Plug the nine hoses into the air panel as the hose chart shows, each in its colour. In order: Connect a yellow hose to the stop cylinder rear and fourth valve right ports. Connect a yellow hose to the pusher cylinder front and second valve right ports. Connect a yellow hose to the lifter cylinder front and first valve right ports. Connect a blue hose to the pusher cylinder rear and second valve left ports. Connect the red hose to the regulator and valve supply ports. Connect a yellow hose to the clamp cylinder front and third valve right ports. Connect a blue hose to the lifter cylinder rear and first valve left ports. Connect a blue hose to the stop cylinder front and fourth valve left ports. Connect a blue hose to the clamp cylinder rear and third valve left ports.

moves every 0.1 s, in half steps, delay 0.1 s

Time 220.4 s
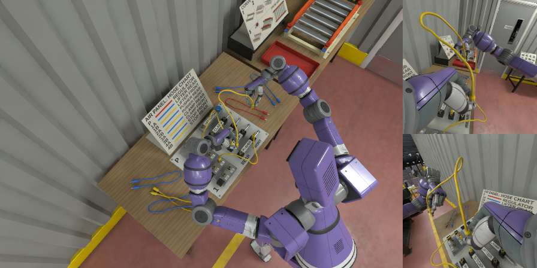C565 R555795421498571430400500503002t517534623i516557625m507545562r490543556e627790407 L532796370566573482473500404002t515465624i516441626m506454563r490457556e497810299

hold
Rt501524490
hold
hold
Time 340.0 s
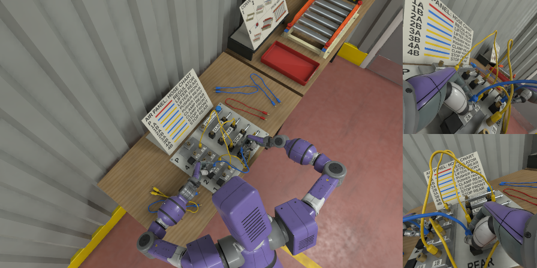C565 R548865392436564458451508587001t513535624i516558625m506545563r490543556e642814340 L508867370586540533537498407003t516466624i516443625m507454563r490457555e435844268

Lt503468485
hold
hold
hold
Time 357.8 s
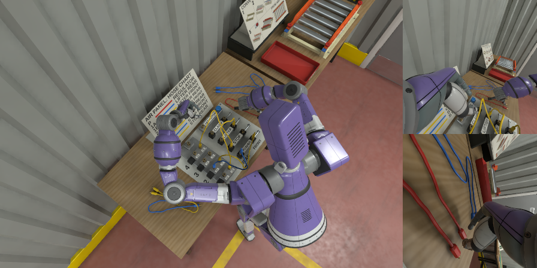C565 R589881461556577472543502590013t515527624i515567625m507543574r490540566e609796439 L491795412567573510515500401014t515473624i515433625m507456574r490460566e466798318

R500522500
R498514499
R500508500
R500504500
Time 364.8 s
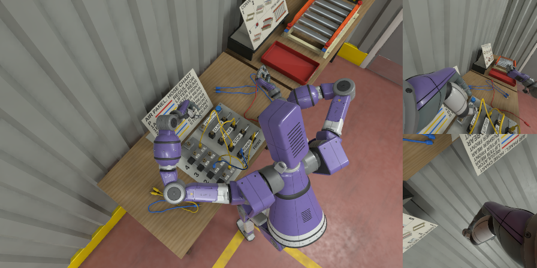C565 R576802485510466593401500510000t525546621i517550623m507545563r490544555e663787432 L491796412567573510515500401014t515473624i515433625m507456574r490460566e466798318

R497464510
R499490502503498499500t491498503i500500502
Rt496505498i501493497m500500502r500500502
Rt499510497i502489496m500500497r500500497
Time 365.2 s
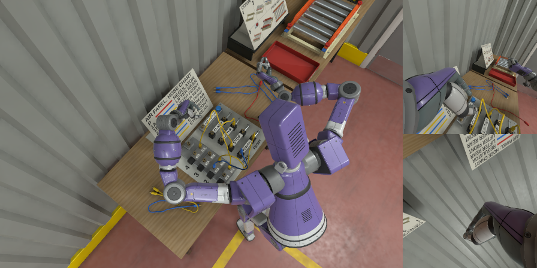C565 R575793487504460591400499504000t517541624i516554626m506544574r490540566e668788430 L491796412567573510515500401014t515473624i515433625m507456574r490460566e466798318

Rt500512495i502487495 L500500500
R500500500497502501500t500508497i502491497m500500498r500500498
R501500498494504499500t499497499i500502499m500500501r500500501
R499496497488506501500t499486500i499513500m500500503r500500503
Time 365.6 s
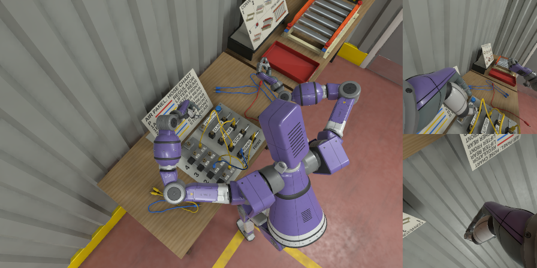C565 R575793487505460592400499505000t516542624i516552625m506544571r490540563e667788430 L491796412567573510515500401014t515473624i515433625m507456574r490460566e466798318

R497496496481510502500t499484500i498515500
R496494494474514503500t499487501
R497496492470518503500
R498496490469518505500
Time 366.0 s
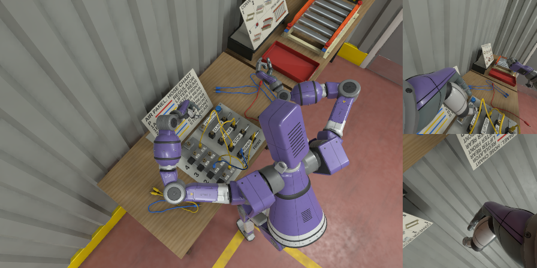C565 R575793487511472595401500512011t515528624i515565625m506544574r490540566e665785431 L491796412567573510515500401014t515473624i515433625m507456574r490460566e466798318

R500498491468518506500
R499496488469518509500t500501500
R499498488469518509500e472466502
R497498487469518509500
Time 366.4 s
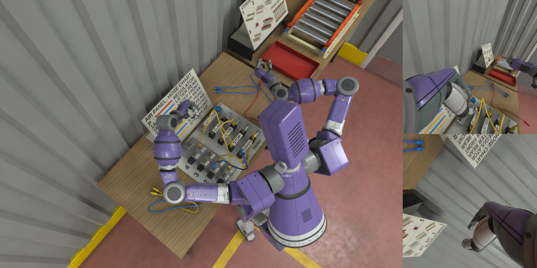C565 R576793485525495597403499525014t515526624i515567625m506544574r490540566e660779432 L491796412567573510515500401014t515473624i515433625m507456574r490460566e466798318

R499498488469518509500
R500498487471518510500 L500500500
R500498487471516513500
R499498488471518514500
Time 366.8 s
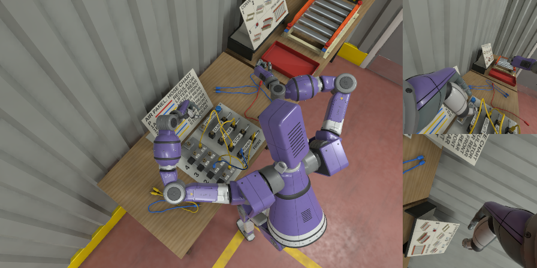C565 R576794482536518591407500537013t515527624i515567625m506544574r490540566e654774432 L491796412567573510515500401014t515473624i515433625m507456574r490460566e466798318

R501500489471518514500
R501500489471518514500
R501498489472518515500
R499498488472518515500e486484497
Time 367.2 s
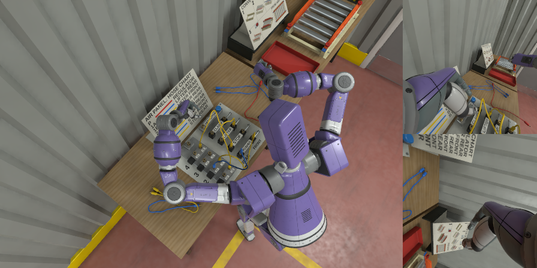C565 R576795479544541580413499549013t515527624i515567625m506544574r490540566e651771432 L491796412567573510515500401014t515473624i515433625m507456574r490460566e466798318

R501498489474516516500
R500498491476516517500
R502500492479516516500
R503500495482512514500
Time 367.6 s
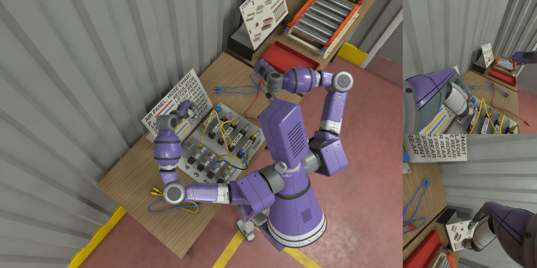C565 R576795476547560565419499559013t515527624i515567625m506544574r490540566e648769432 L491796412567573510515500401014t515473624i515433625m507456574r490460566e466798318

R502500496487508509500
hold
hold
hold
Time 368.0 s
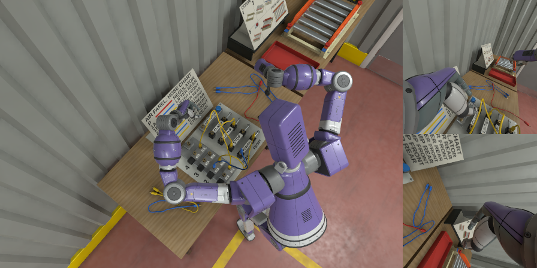C565 R577796475546569555423500564013t515527624i515567625m506544574r490540566e647769432 L491796412567573510515500401014t515473624i515433625m507456574r490460566e466798318

B500499501
B499496502
B497493504
B496489507
B495485509
